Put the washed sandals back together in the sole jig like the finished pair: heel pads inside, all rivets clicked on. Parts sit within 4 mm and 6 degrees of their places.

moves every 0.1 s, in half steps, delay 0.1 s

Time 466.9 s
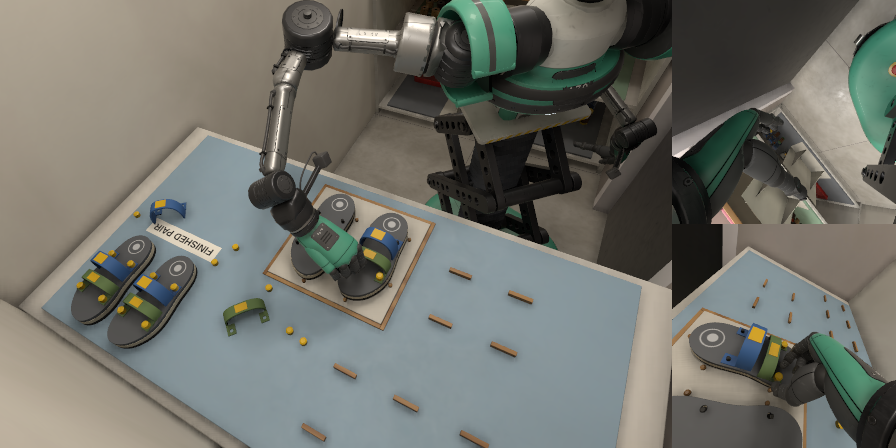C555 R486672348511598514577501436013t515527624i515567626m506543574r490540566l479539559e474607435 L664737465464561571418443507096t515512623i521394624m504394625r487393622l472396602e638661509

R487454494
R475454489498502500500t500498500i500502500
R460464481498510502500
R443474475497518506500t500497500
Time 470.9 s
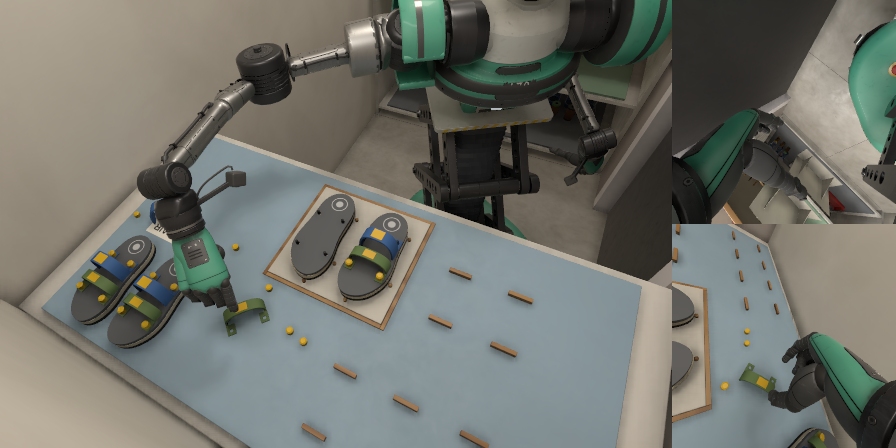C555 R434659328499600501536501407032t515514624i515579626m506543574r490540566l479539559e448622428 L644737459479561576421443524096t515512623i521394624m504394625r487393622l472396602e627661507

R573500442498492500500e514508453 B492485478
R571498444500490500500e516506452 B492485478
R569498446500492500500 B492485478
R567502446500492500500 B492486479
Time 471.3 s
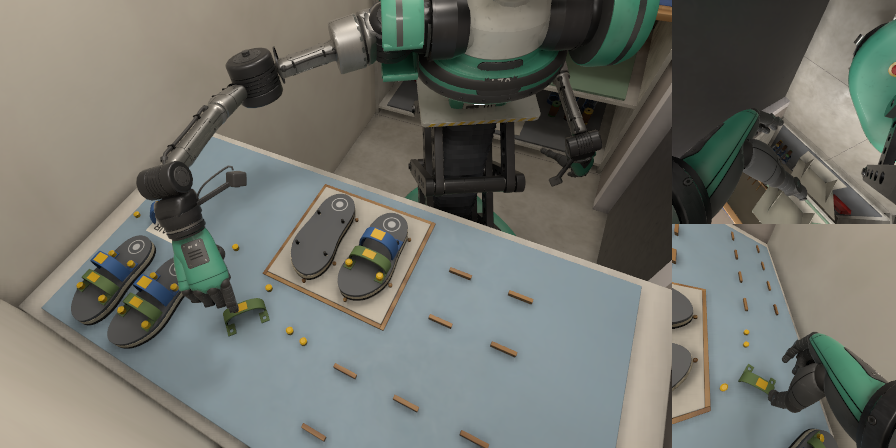C555 R434659329499600501536501407032t515514624i515579626m506543574r490540566l479539559e443624430 L637737458484561578423443529096t515512623i521394624m504394625r487393622l472396602e623661507

R567498448498492500500 B493486480
R564498449500492500500 B493487481
R560500453500492500500 B493488482
R556500456500492500500 B493488483
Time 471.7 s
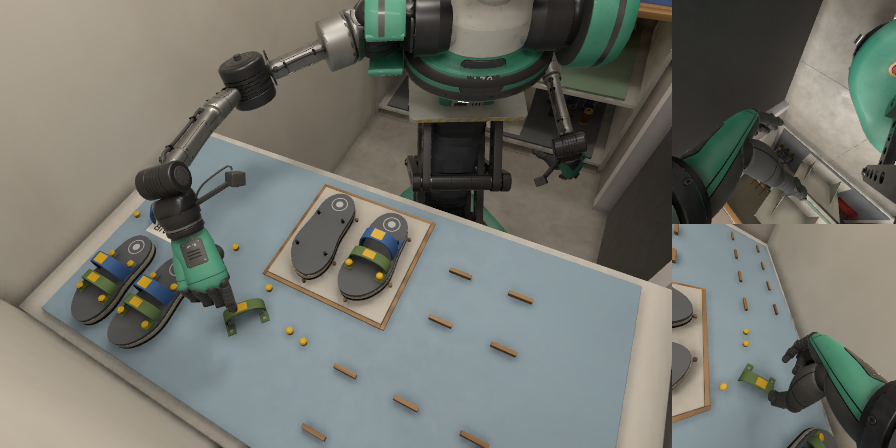C555 R434659328500600501536501407032t515514624i515579626m506543574r490540566l479539559e439626430 L631737457489561578425443534096t515512623i521394624m504394625r487393622l472396602e620661507

R551498458498494500500 B494489484
R547500461498494500500 B495490485
R544500465 B495491486
R540498469500496500500 B496491488
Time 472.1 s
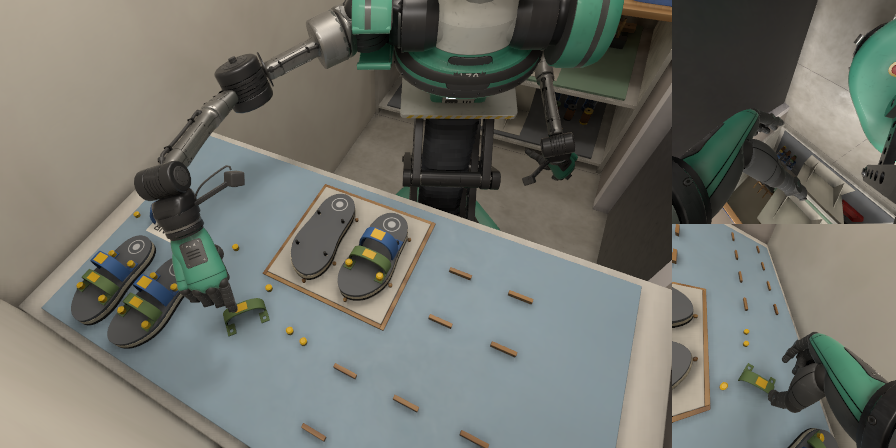C555 R433659329500600500536500407032t515514624i515579626m506543574r490540566l479539559e437627431 L626737457493561579427443537096t515512623i521394624m504394625r487393622l472396602e618661507

R533498474500496500500 B496493490
R529500475500496500500 B497494491
R524500481 B497495492
R520498484500498502500 B498496494
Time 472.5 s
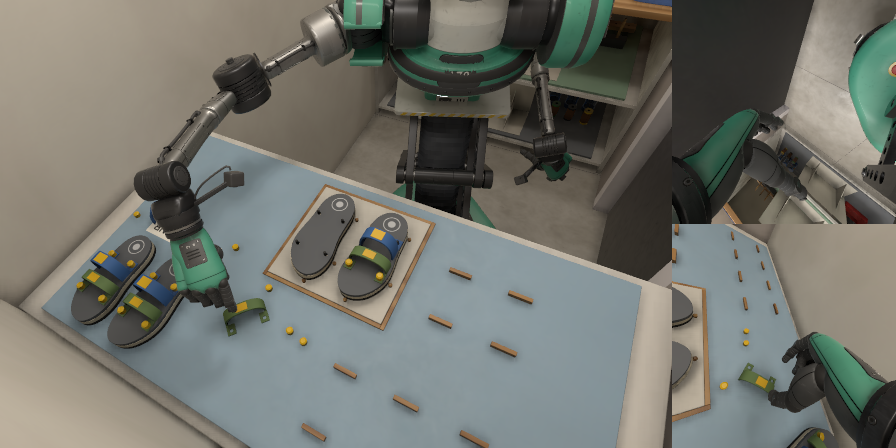C555 R433659329500600501536501407032t515514624i515579626m506543574r490540566l479539559e437627430 L623737457495561579428443539096t515512623i521394624m504394625r487393622l472396602e616661507

R511500491 B499497496
R509498495498498500500
Re500492500
R500500498500500500500
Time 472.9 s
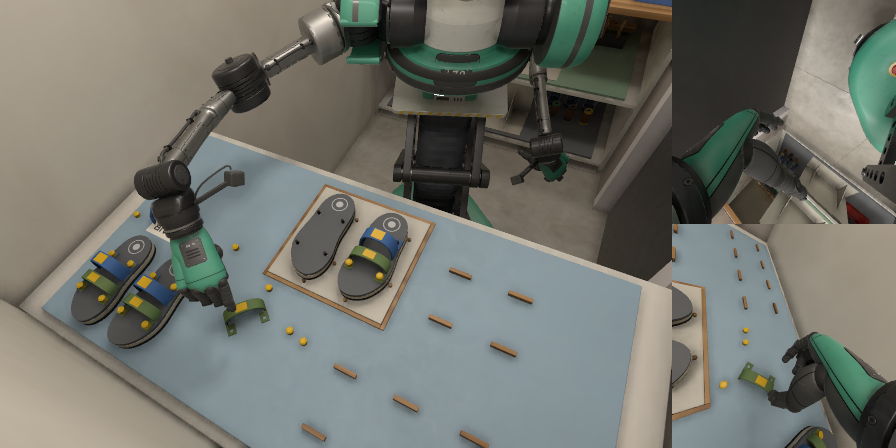C555 R433660328500600500536500407032t515514624i515579626m506543574r490540566l479539559e436627431 L622737457496561579428443540096t515512623i521394624m504394625r487393622l472396602e616661507

hold
hold
hold
hold
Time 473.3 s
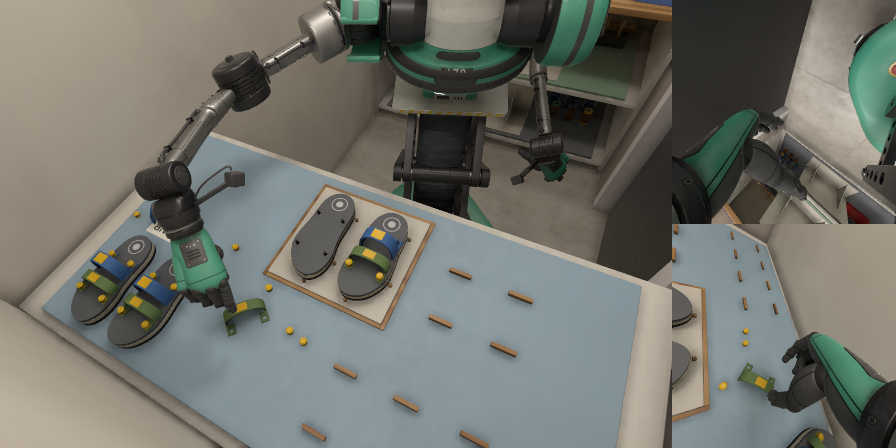C555 R433660328499600500536500407032t515514624i515579626m506543574r490540566l479539559e436626431 L622737457496561579428443540096t515512623i521394624m504394625r487393622l472396602e616661507

hold
hold
Rt500498500i500504500m500500503
R500500500t500490501i502512501m499503520
Rt500481500i505520500m498523541
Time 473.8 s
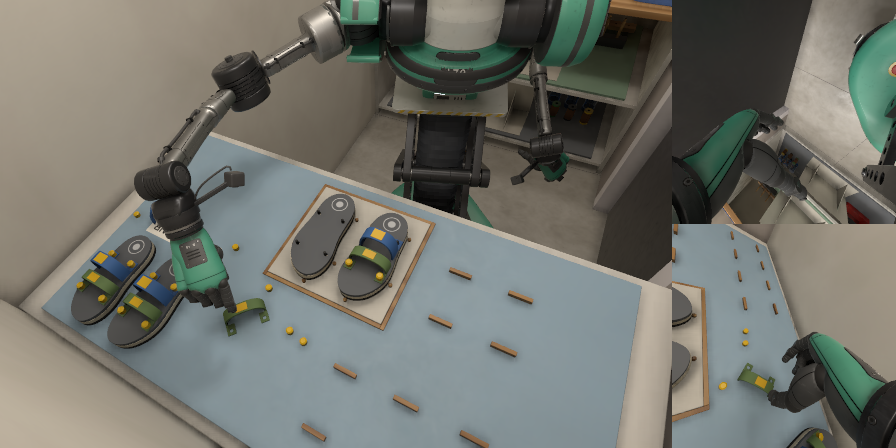C555 R433659328499600500536500407034t515513625i515581626m506543576r490540566l479539559e436626431 L622737457496561579428443540096t515512623i521394624m504394625r487393622l472396602e616661507

Rt500478499i507520499m499548546
Rt500483498i506512499m501551529
Ri504507498m502540509
Rm501521500
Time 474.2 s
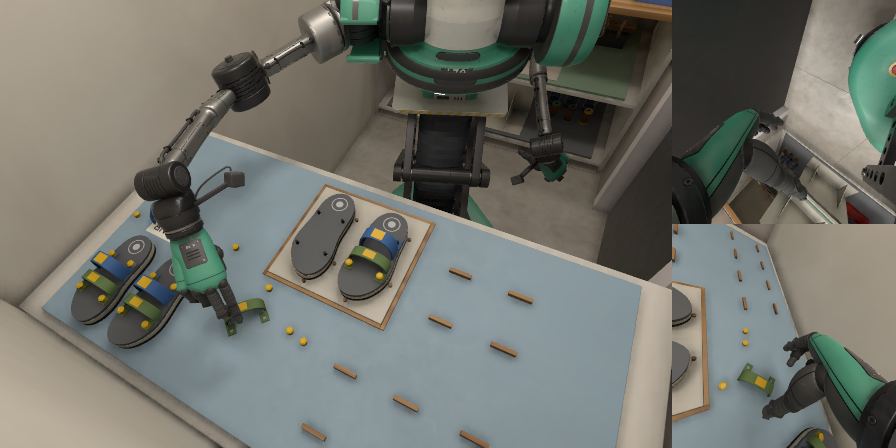C555 R433660328500600500536500407093t515489623i523603625m505592626r490540566l479539559e436626431 L622737457496561579428443540096t515512623i521394624m504394625r487393622l472396602e616661507

hold
Ri500503499
Rt500503501i500501500m500498500
R500502500i500499500
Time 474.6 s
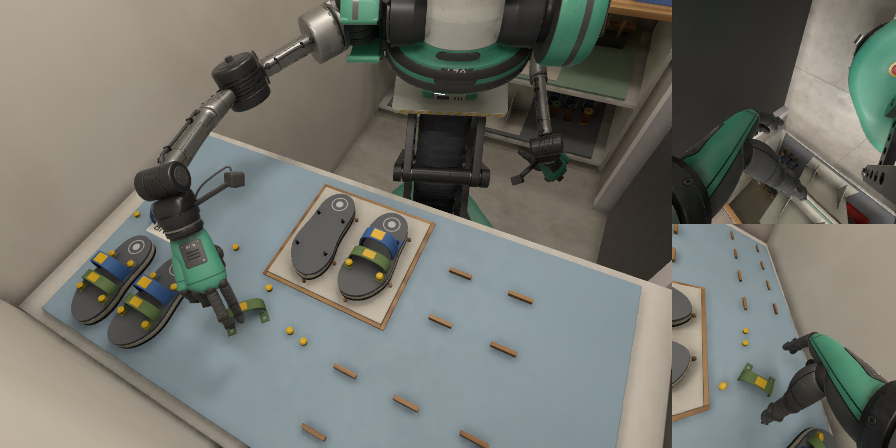C555 R433660328500600500536500407096t515488623i524603625m506606625r490540566l479539559e436626431 L622737457496561579428443540096t515512623i521394624m504394625r487393622l472396602e616661507

R502506502t500504501i500499500m501500500
R502514502t500507501i500495500m500496500
R500520502t500507501i500494500m500495500
R500522502t500510500i500489500m500490500
